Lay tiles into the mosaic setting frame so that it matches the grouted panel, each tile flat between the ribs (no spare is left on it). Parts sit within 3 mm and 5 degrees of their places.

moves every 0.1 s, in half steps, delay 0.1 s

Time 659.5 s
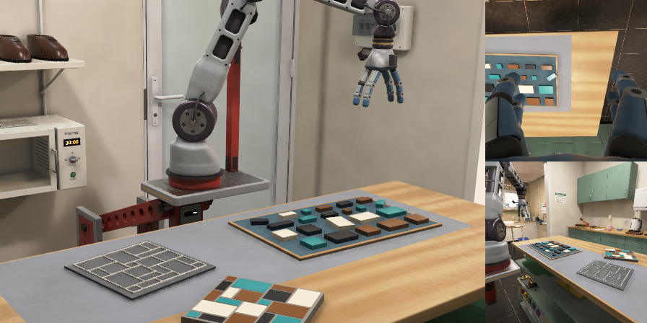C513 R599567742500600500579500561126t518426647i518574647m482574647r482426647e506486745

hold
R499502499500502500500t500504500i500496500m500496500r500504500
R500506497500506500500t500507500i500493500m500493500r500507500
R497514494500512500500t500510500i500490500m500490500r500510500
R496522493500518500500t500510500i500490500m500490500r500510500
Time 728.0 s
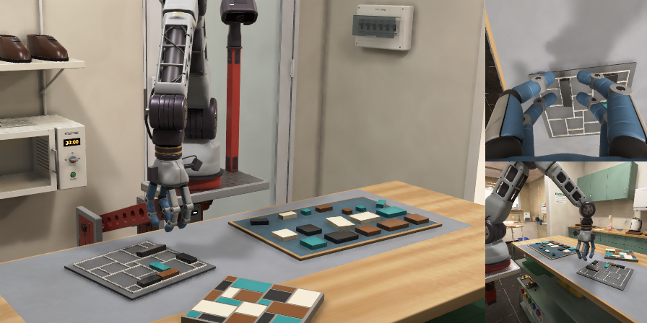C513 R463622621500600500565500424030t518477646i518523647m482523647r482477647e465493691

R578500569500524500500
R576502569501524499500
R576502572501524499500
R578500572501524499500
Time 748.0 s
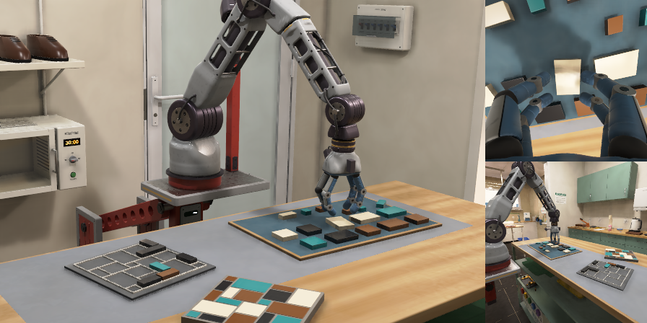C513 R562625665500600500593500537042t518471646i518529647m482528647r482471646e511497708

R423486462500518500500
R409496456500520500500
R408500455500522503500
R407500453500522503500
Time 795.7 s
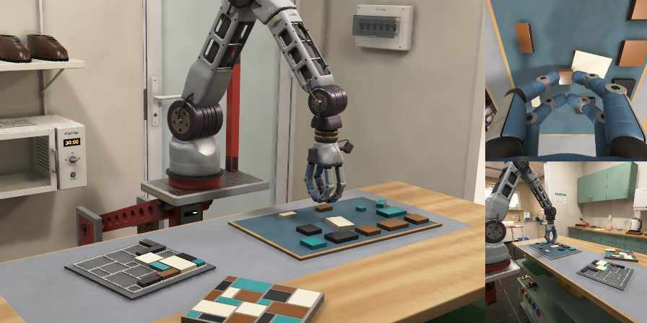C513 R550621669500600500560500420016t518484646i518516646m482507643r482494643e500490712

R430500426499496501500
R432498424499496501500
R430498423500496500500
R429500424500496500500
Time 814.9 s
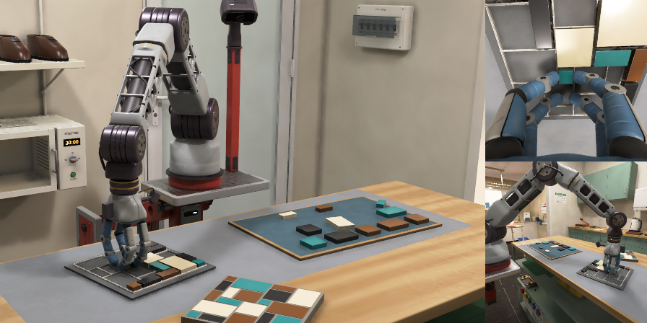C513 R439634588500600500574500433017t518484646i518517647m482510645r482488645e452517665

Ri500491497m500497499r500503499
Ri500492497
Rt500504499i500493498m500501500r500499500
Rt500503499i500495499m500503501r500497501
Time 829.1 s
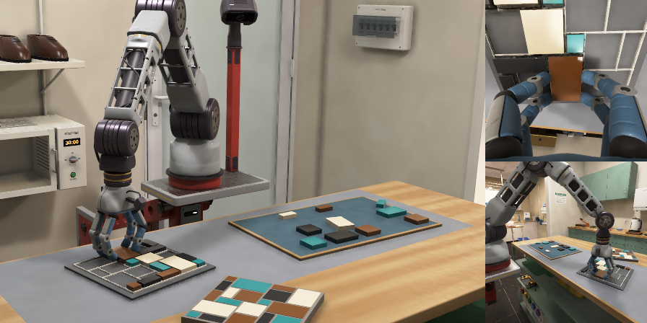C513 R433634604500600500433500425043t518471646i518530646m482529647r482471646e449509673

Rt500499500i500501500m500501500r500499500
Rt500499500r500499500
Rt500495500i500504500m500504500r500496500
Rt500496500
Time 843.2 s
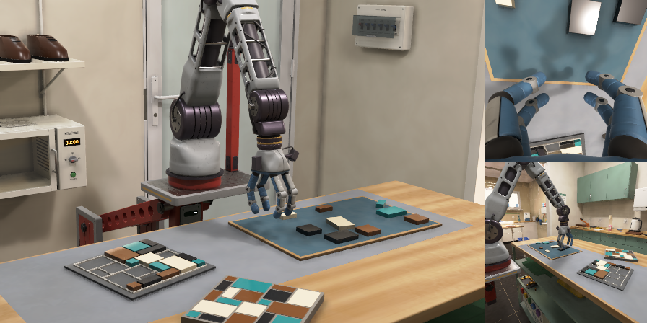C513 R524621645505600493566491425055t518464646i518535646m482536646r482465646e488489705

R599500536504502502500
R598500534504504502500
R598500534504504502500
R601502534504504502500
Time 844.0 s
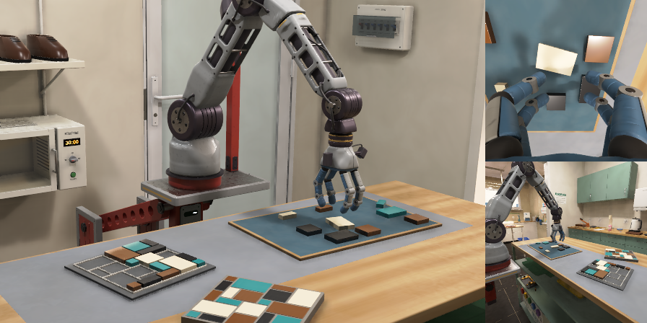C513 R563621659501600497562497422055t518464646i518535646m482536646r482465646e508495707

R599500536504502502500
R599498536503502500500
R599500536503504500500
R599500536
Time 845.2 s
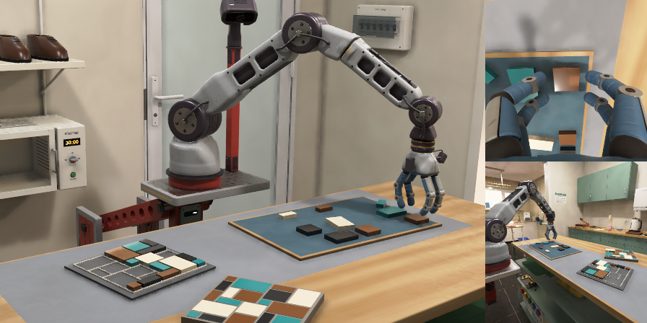C513 R616629679500600500557500418055t518464646i518535646m482536646r482465646e541519712

R499524499
R499514499
hold
hold
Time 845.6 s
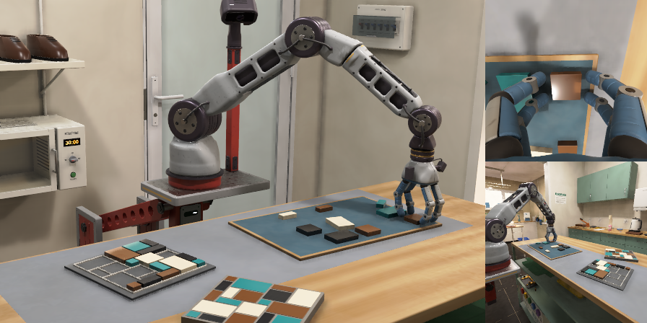C513 R616634679500600500557500418055t518464646i518535646m482536646r482465646e543521711

hold
R500500500t500503500i500497500m500497500r500503500
Rt500505500i500496500m500495500r500505500
hold
Rt500504500i500496500m500495500r500505500
Rt500504500i500496500m500495500r500505500
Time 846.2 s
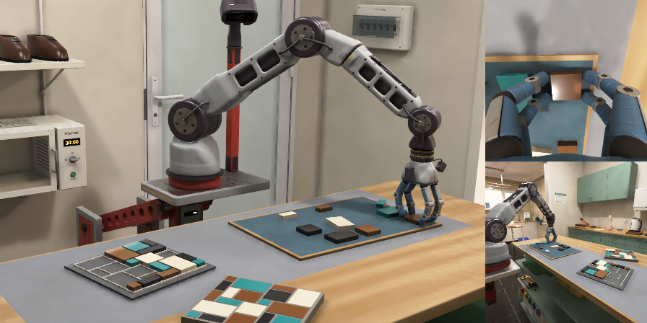C513 R616634679500600500557500418048t518469646i518532646m482532646r482469646e543521711

Rt500504500i500496500
Rt500501500i500498500
Rt500505499i500492499m500491498r500509498
Rt500509498i500485497m500484496r500515496
Rt500511497i500484496m500483495r500517495
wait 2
R500492500
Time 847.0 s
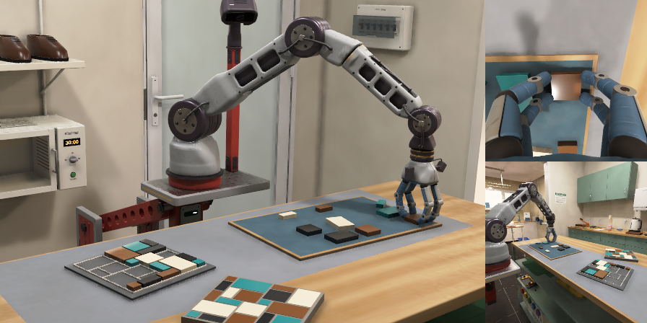C513 R616634679500600500557500418041t518472646i518528646m482528646r482472646e543521711

R500482500
R500466500
R496456498500502500500
R480450491500506500500
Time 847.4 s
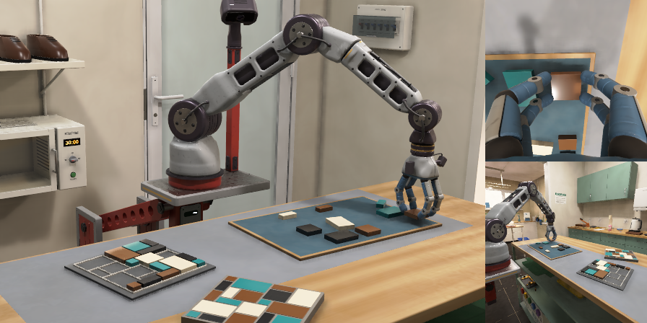C513 R616627679500600500557500418041t518472646i518528646m482528646r482472646e541518712

R460456480500510500500
R433472470500516500500
R414490460500520500500
R405498457499522501500
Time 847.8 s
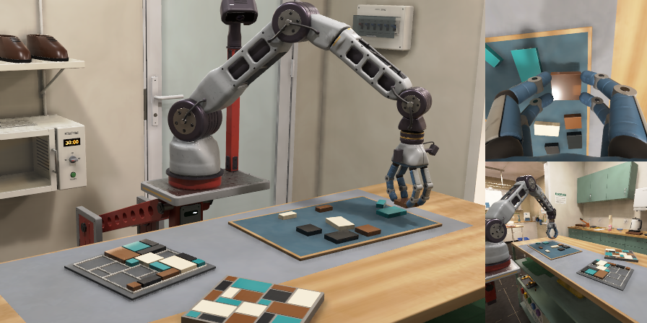C513 R603621673501600500547500412041t518472646i518528646m482528646r482472646e531510711

R405500457499524501500
R405498457499524501500
R404498456497524500500
R404496456497524500500
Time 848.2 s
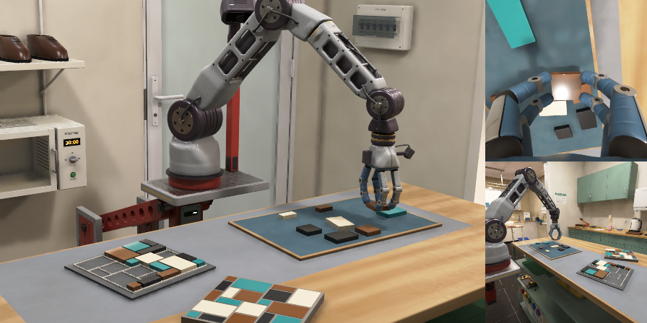C513 R583621663501600498531498405040t518472646i518528646m482528646r482472646e520502708

R404498456497524500500
R404500456497522500500
R405500457496522501500
R405498457496524501500
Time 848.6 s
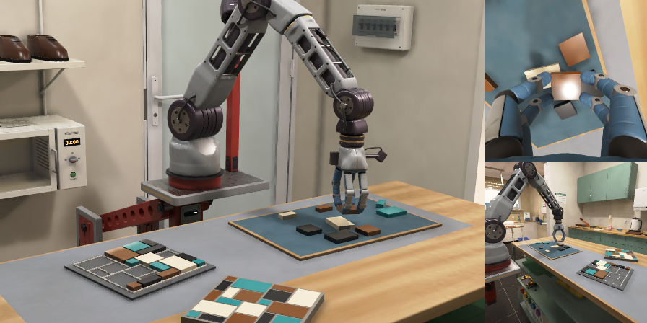C513 R565621655501600497517497401040t518472646i518528646m482528646r482472646e512498706

R405498457496524501500
R405498457494524500500
R405500457494522500500
R405498457496522501500
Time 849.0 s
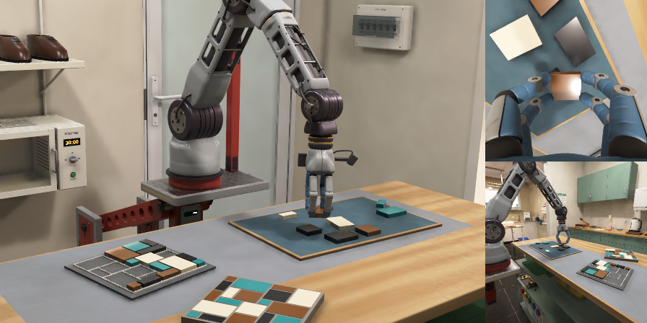C513 R545621646500600493499493400040t518472646i518528646m482528646r482472646e502494703

R405498457496524501500
R405498457494524503500
R405496457494524503500
R405498457494522503500
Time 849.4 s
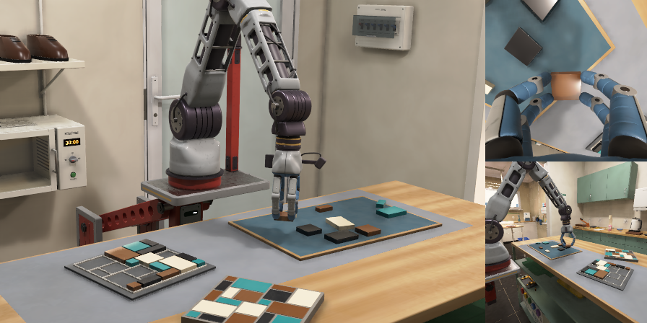C513 R524620636498599490482490402040t518472646i518528646m482528646r482472646e492492701

R407498456494522503500
R405500455496524501500
R404498456496524501500
R404498456496524504500
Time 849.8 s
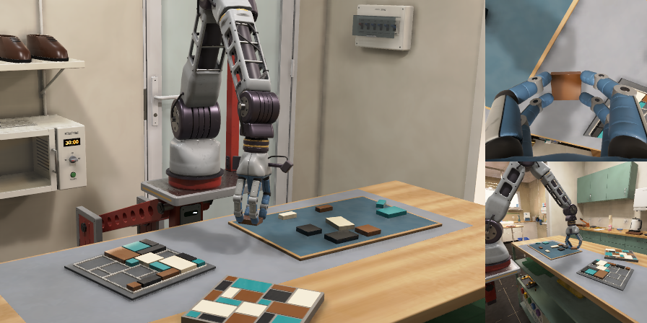C513 R501620625496599487463486408040t518472646i518528646m482528646r482472646e482492697

R405498455496524504500
R405498455497522503500
R404498456497522503500
R405498457497524503500
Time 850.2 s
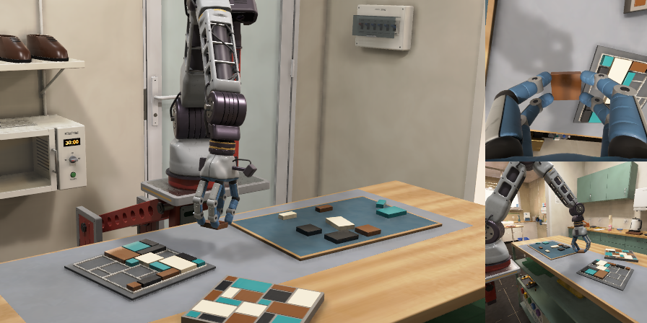C513 R480620616492599486448484416040t518472646i518528646m482528646r482472646e474493692

R406500459497524503500
R415504462497520503500
R430510470497516503500
R457522480499512501500
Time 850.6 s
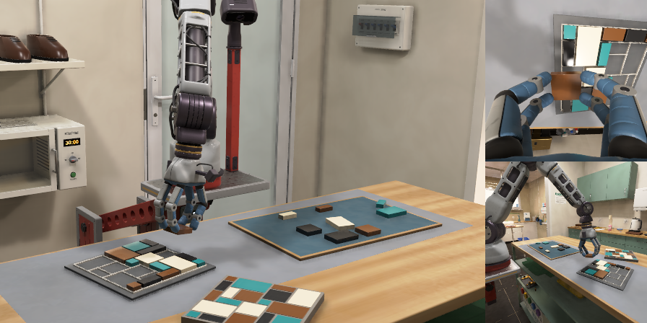C513 R462621608488598486436482425040t518472646i518528646m482528646r482472646e467496687

R481534488499506501500
R495532494
R500524500
R503518500
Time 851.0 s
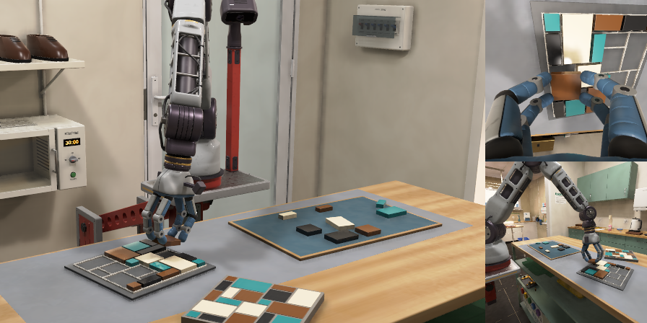C513 R460627606487598486435481427040t518472646i518528646m482528646r482472646e466499682

R503516500
R500514500
R500512500
R500510500
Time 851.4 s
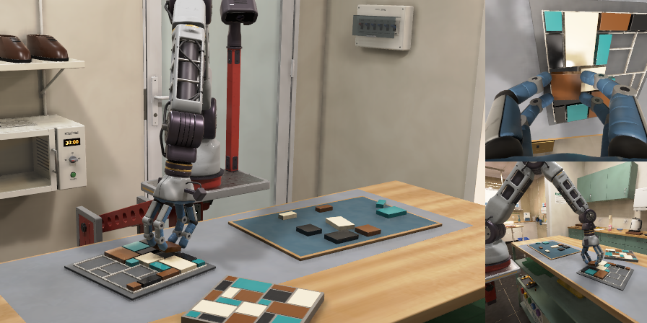C513 R460630606487598486435481427040t518472646i518528646m482528646r482472646e466501681

R500508500
hold
hold
hold
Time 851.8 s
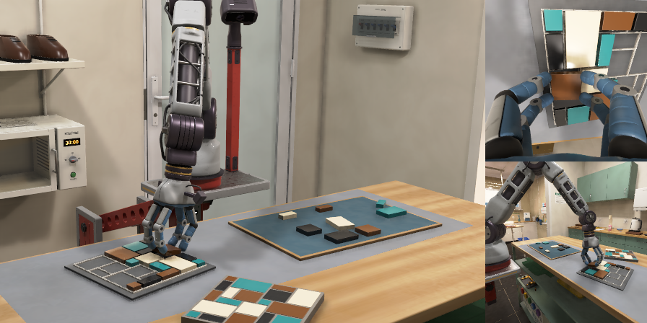C513 R460631606487598486435481427040t518472646i518528646m482528646r482472646e466501680

R501500501
R501502501
R500504500
R500504500
R500504500
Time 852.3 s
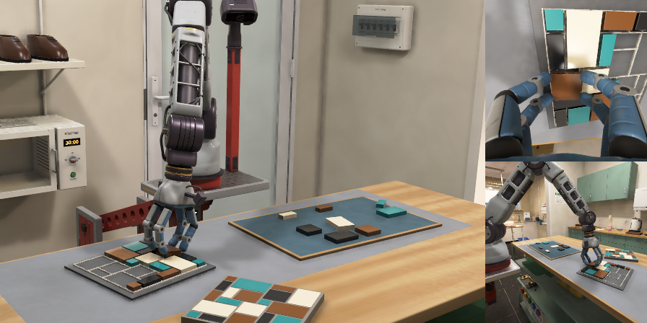C513 R460632606487598486435481427040t518472646i518528646m482528646r482472646e466501680

R500506500
R500504500
hold
hold
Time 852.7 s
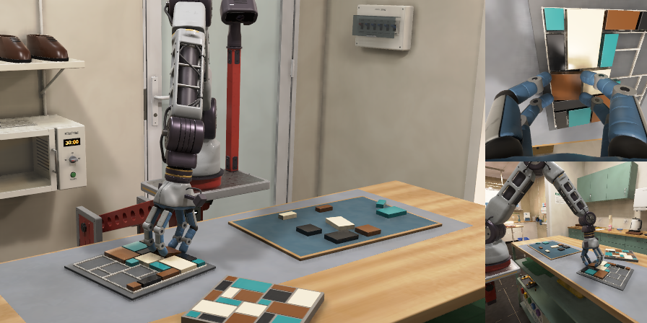C513 R460633606487598486435481427040t518472646i518528646m482528646r482472646e466502679

Rt500505499i500492498m500492498r500508498
Rt500500501i500499500m500499500r500501500
Rt500499500i500501500m500501500r500499500
hold
Rt500498499i500503500m500502500r500498500
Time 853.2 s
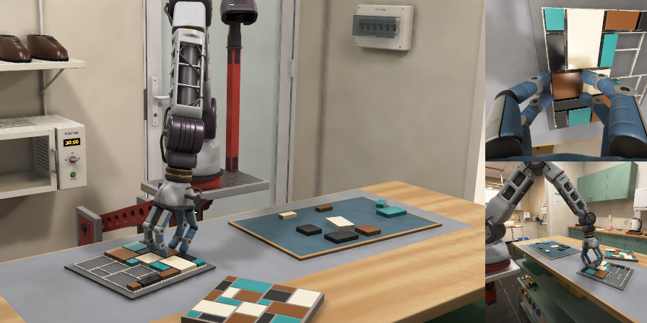C513 R460633606487598486435481427041t518471646i518528646m482528646r482471646e466502679

Rt500494500i500506500m500506500r500494500
Ri500506500m500506500r500494500
hold
Rt500498500
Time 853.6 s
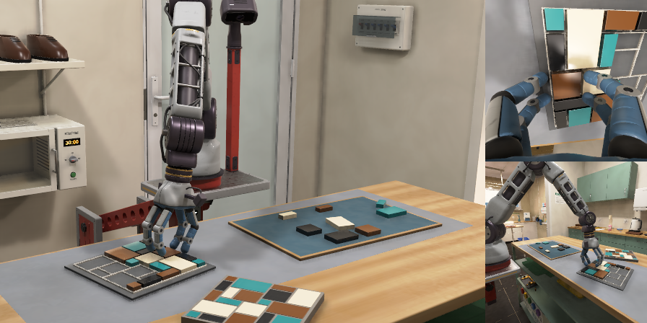C513 R460633606487598486435481427053t518466646i518534646m482534646r482466646e466502679

hold
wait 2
R500492500t500503500i500497500m500497500r500503500
R500482500t500507500i500493500m500493500r500507500
R500468500t500510500i500490500m500490500r500510500
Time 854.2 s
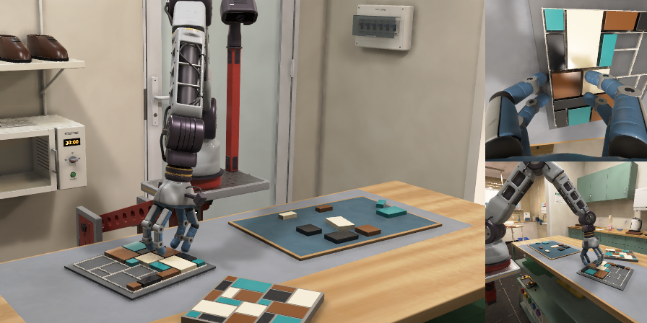C513 R460631606487598486435481427049t518467646i518533646m482532646r482467646e466501680

R503458503t500501500i500498500m500498500r500502500
R515452513500496500500t500505499i500492499m500492499r500508499
R529456528501488499500t500501500i500499500m500499500r500501500
R549472547501480499500t500504500i500496500m500496500r500504500
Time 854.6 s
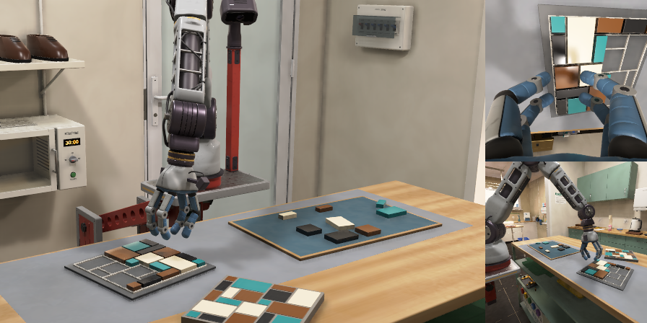C513 R462623608488598485436481425038t518473646i518526646m482526646r482474646e467497685

R565490560501474499500t500499501i500500501m500500501r500500501
R571500567504472499500t500504500i500493499m500493499r500507499
R570502569506472497500t500500501i500500501m500500501r500500501
R573502569506472497500t500502500i500498500m500498500r500502500
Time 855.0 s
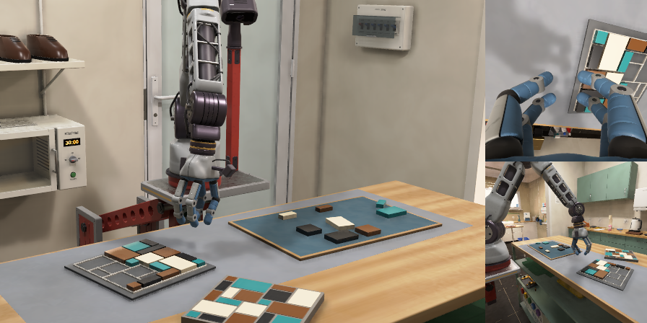C513 R476620621491599485451483414032t518475646i518523646m482523646r482477646e471492695

R574500567506470497500i500502501m500502501r500498501
R574500567506470497500
R571500567506472497500
R573500566506472497500
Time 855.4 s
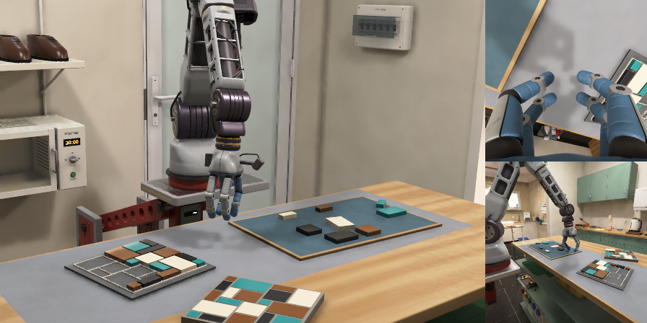C513 R492621636495599487471487405032t518476647i518524647m482523647r482477647e476488703

R574500567507472496500
R573500569509470497500
R570502569507470499500
R571502567507472499500
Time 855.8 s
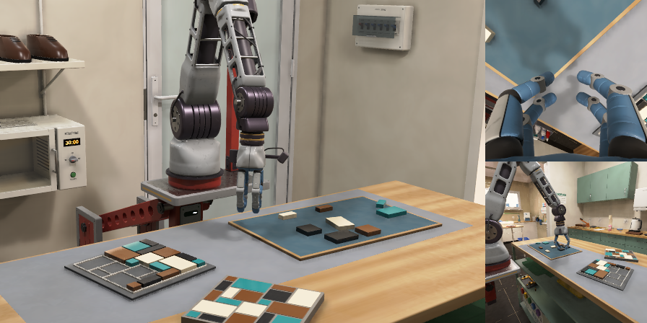C513 R509621652499600492495492400032t518476646i518524647m482523647r482476647e482485711

R573502569507472499500
R574502567507472499500
R574502567507472499500
R574502567507472499500
